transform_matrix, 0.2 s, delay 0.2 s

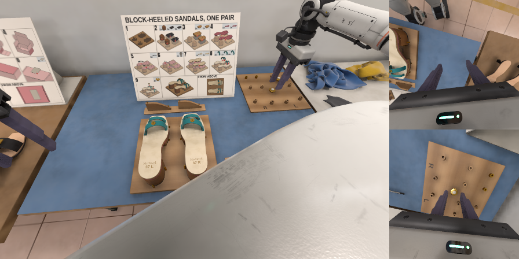R 402 -609 55, 0 0 -100, 94 -33 0, 39. L 456 202 158, 0 0 -100, 7 100 0, 76. Head -31 55. Camera 132 -38 463, 49 -30 -82, -52 -85 0
right matrix: 0.333 0.943 -0.004 0.402 0.943 -0.333 0.002 -0.609 0.001 -0.005 -1.000 0.055; gripper: 0.039
left matrix: -0.998 0.067 -0.004 0.456 0.067 0.998 0.001 0.202 0.004 0.001 -1.000 0.158; gripper: 0.076
head: -0.549 0.958

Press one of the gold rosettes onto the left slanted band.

right matrix: 0.333 0.943 0.000 0.403 0.943 -0.333 -0.003 -0.609 -0.003 0.001 -1.000 0.042
left matrix: -0.998 0.066 -0.004 0.456 0.066 0.998 0.001 0.202 0.004 0.001 -1.000 0.158
head: -0.547 0.958
